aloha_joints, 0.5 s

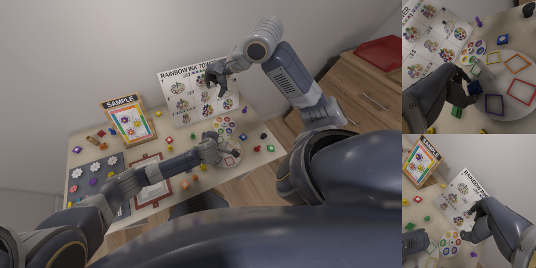R joints 52 72 -59 112 66 -91 23, 472 -175 299, 0 0 -100, 91 42 0, 31, tips 15 15 124, 15 79 125, 6 44 74, -10 40 66, -22 39 60. L joints -7 33 -75 90 -1 -78 58, 360 -150 38, 3 0 -100, -89 46 -3, 22, tips 17 -21 124, 15 -71 125, 6 -45 63, -10 -43 56, -22 -42 51. Torso joints 617. Base. Head -15 60. Camera 98 -19 661, 48 -13 -87, -26 -96 0
[-0.122, 0.574, -1.311, 1.577, -0.018, -1.359, 1.015, 0.23, 0.017, -0.021, 0.124, 0.015, -0.071, 0.125, 0.006, -0.045, 0.063, -0.010, -0.043, 0.056, -0.022, -0.042, 0.051, 0.905, 1.252, -1.028, 1.955, 1.154, -1.591, 0.397, 0.32, 0.015, 0.015, 0.124, 0.015, 0.079, 0.125, 0.006, 0.044, 0.074, -0.010, 0.040, 0.066, -0.022, 0.039, 0.060, 0.617, 0.000, 0.000, 0.000, -0.268, 1.047]

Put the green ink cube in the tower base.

[0.166, 0.569, -1.391, 1.748, 0.174, -1.271, 0.639, 0.31, 0.016, -0.016, 0.124, 0.015, -0.078, 0.125, 0.006, -0.044, 0.073, -0.010, -0.040, 0.064, -0.022, -0.040, 0.056, 0.927, 1.247, -1.042, 1.841, 1.156, -1.526, 0.277, 0.32, 0.015, 0.015, 0.124, 0.015, 0.079, 0.125, 0.006, 0.044, 0.074, -0.010, 0.040, 0.065, -0.021, 0.039, 0.060, 0.617, 0.000, 0.000, 0.000, -0.267, 1.046]
